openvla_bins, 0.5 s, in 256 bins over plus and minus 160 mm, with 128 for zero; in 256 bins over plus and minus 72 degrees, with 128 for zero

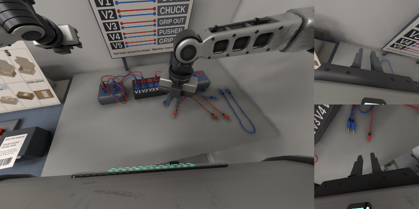R 62 -4 410, -4 64 76, 96 25 -16, 23. L -330 -238 420, -18 -28 94, 97 -20 12, 23. Base. Head -3 57. Camera 463, 0 -54 -84

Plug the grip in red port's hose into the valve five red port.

151 127 159 88 124 153 53 128 128 128 128 128 128 53 128 128 128 128 128
